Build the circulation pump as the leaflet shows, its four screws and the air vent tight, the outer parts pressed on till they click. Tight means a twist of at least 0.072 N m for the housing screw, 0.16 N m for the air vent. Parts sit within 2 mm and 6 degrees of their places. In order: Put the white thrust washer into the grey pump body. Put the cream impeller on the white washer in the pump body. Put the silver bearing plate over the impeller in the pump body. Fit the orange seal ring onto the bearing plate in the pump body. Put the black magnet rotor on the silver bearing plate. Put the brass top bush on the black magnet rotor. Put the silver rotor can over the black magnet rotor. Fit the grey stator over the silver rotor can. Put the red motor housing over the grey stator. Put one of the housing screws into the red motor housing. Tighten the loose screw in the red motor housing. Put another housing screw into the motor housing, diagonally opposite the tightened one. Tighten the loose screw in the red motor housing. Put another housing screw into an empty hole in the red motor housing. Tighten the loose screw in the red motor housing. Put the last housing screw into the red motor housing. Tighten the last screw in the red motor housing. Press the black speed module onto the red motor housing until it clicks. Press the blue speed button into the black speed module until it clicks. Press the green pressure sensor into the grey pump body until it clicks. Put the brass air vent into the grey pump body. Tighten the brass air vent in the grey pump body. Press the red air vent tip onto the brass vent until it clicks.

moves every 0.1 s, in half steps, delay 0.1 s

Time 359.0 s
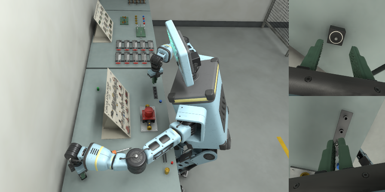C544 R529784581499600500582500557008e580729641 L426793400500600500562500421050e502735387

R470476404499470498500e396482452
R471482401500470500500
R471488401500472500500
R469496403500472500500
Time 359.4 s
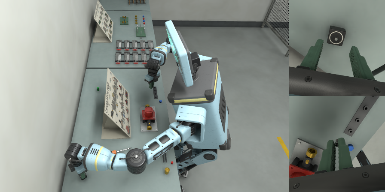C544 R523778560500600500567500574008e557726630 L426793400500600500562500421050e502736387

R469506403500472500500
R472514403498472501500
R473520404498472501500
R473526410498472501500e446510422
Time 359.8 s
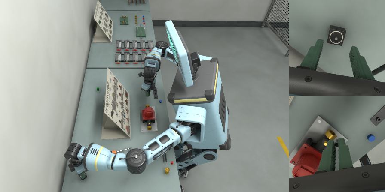C544 R517779538500600500550500587008e538727613 L425793400500600500562500421050e502736387

R474530417500474500500e456510427
R479532436500480500500
R488532455498484501500
R493520480
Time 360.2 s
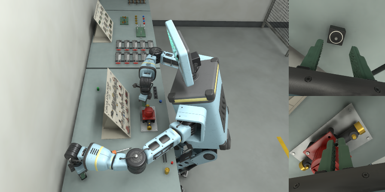C544 R511785520501600501533499595008e527730596 L426793399500600500562500421050e502735387

hold
R500500500500500500500
hold
R500502500
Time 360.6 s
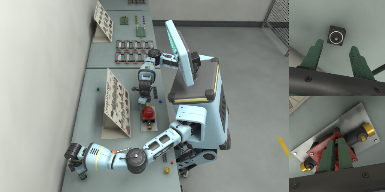C544 R511788518500600500529500596008e526731594 L426793400500600500562500421050e502735387

R500508500498500501500
R500514500497500503500
R500512500
R500508500
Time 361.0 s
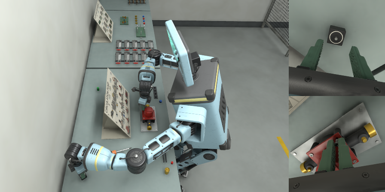C544 R511789518499600500529501596008e527732594 L426793400500600500562500421050e502735387

R500506500
R500508500
hold
hold
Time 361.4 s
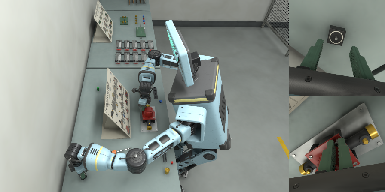C544 R511791518499600499529501596008e527733594 L426793400500600500562500421050e502735387

hold
R501500502
R501502502
R501504502
R500508500
R500510500
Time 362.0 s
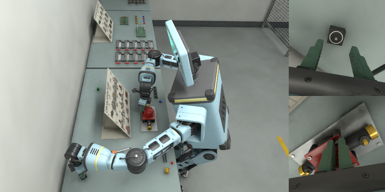C544 R511792518499600499529501596008e527734595 L426793400500600500562500421050e502735387

R500512500
hold
R502506499
hold
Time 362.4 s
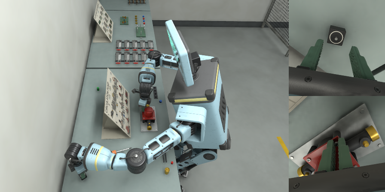C544 R511793518498600499529501596008e527735595 L426793400500600500562500421050e502735387

hold
R502504499491500487500
R502504499483506475500
R502504499490542479500
R502502499502578487500
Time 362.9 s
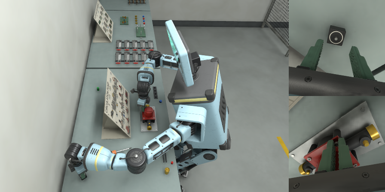C544 R511793518508599493531504595008e528737596 L426793400500600500562500421050e502735387

R502502499508596491500
R502502499511600491500e500496500
R502502499511600491500
R502502499511592491500
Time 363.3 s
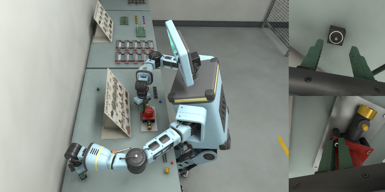C544 R511793518510599491583497556008e528738597 L425793400500600500562500421050e502735387

R502502499505556493500
R502502499502518496505
R502496499499502496500
R502490499495492494500
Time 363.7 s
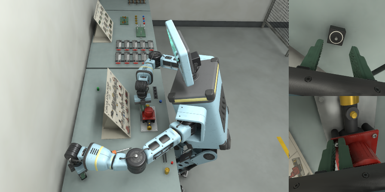C544 R511793518510599491599491514008e528738597 L426793400500600500562500421050e502735387

R497490503490454501500
R495496504487414509500
R497500503486394512500
R500500500486390512500
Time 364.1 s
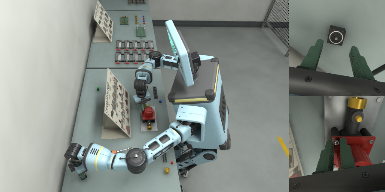C544 R510792518513598489588494547013e529738598 L426793400500600500562500421050e502735387

R502500499485392513500e499498498
R500500500485392513500
R498500501485392513500
R500500500485392513500
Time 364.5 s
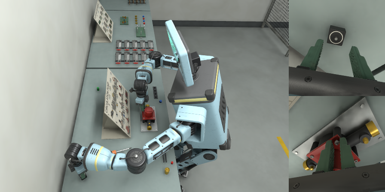C544 R510792518513599489525508597013e529738598 L426793400500600500562500421050e502736387

R500502500486390512500
R500500500486392512500
R500500500486392512500
R500500500485392513500
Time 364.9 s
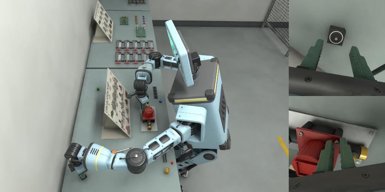C544 R510792518513598489445517582013e529739598 L426793400500600500562500421050e502735387

R500500500484392512500e500496500
R500500500485392513500
R500500500485392513500
R500500500486392512500
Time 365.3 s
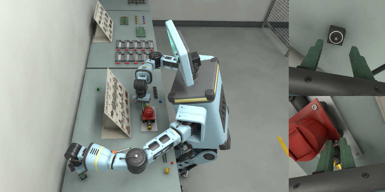C544 R510792518513598488402514513013e529739598 L426792400500600500562500421050e502735387

R500500500486390512500
R500500500486390512500
R500500500485392513500
R500500500485392513500
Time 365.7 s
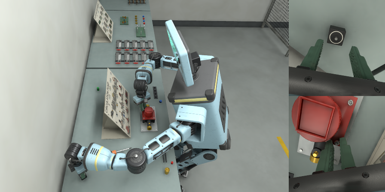C544 R510792518513598489424503435013e529740597 L426793400500600500562500421050e502735387

R502500499486392512500
R503500497488400510500
R503500497492438507500e498492501
R502500499497478503500
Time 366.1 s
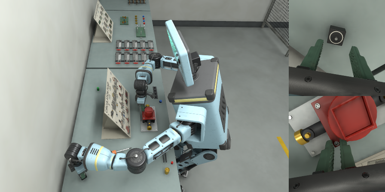C544 R511792518513599489494490401013e529741597 L426793400500600500562500421050e502735387

hold
hold
R498506501503500503500
R498512501504500505487
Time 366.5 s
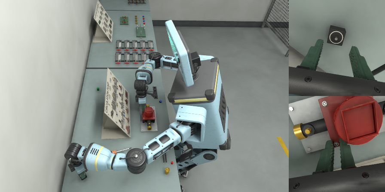C544 R511792518513599489504488401013e529740597 L426793400500600500562500421050e502735387

hold
R500504500
hold
R500502500501508502500
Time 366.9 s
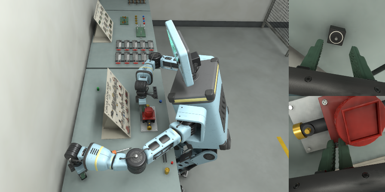C544 R511793518511599491505490401007e529740597 L426793400500600500562500421050e502735387

R500502500506548498500
R500502500509588492500
R500502500511606488500
R500502500512610490500
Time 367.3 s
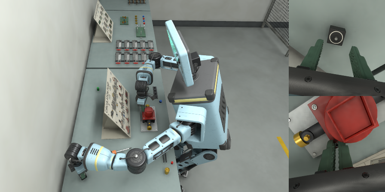C544 R511793518510599491470494405008e529740597 L426793400500600500562500421050e502736387

R500502500512610490500
R500502500512610490500
R500502500512610490500
R500502500512608490500
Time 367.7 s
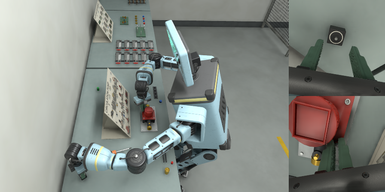C544 R511793518511599491414504449008e529741597 L426793400500600500562500421050e502736387

R500502500512610490500
R500502500512610490500
R500502500512610490500e499496498
R500502500512610490500
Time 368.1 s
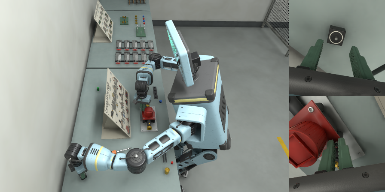C544 R511793518510599491409513540007e529742597 L426793400500600500562500421050e502736387

R500502500512610490500
R500502500512610490500
R500502500512610490500
R500502500512608490500
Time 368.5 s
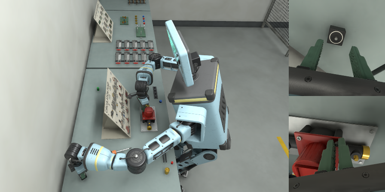C544 R511793518510599491471512595007e529742597 L426793400500600500562500421050e502735387

R500502500512608490500
R500500500512610490500
R500500500512610490500
R500500500512610490500
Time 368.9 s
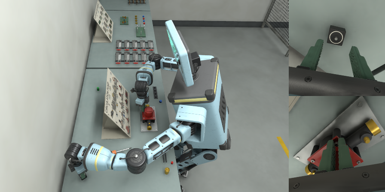C544 R511793518511599491551502586008e529743597 L426793400500600500562500421050e502736387

R500500500513610491500e500498500
R500500500512602492500
R500500500508564493500
R500500500502522496510
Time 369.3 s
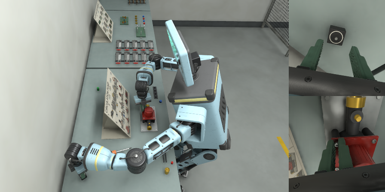C544 R511793518510599491597493521008e529743597 L426792400500600500562500421050e502735387

R500494500498502494505
R500488500495492494500
R498492501490454501500
R497498503487412509500
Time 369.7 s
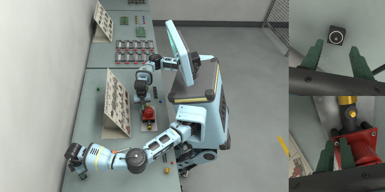C544 R511792518513599489598489514013e529744597 L426793400500600500562500421050e502735387

R497500503486394512500
R498500501486390512500
R500500500485390513500
R500500500485392513500
